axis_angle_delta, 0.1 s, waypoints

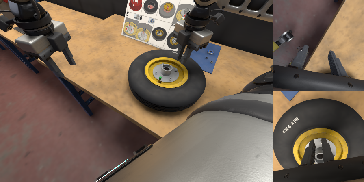R 318 -382 123, 0 -1 -100, -100 2 0, 17. L 466 11 152, 0 0 -100, 65 -76 0, 50. Base. Head -32 54. Camera 102 -38 408, 50 -31 -81, -53 -85 0

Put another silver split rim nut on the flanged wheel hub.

right position: 1.8 -5.0 0.8; rotation: 0.00 0.00 1.00 12.9
left position: 0.0 -0.1 0.0; rotation: -0.47 0.87 0.11 0.4
base: 0.0 0.0 0.0
head: 0.4 0.0
